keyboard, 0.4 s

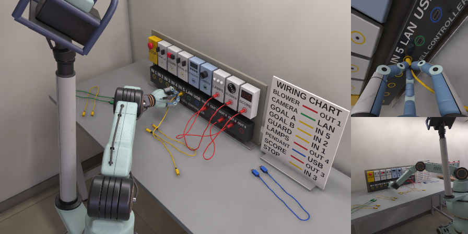R -4 968 1510, 75 23 62, -17 97 -14, 6, tips 0 -10 146, 10 7 145, -8 6 146. Base. Camera 1044, 0 59 81, 100 1 0

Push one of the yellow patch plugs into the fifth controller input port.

> a5 r1 s4 x6 thumb 0 -5 3 index 5 3 3 middle -5 3 4
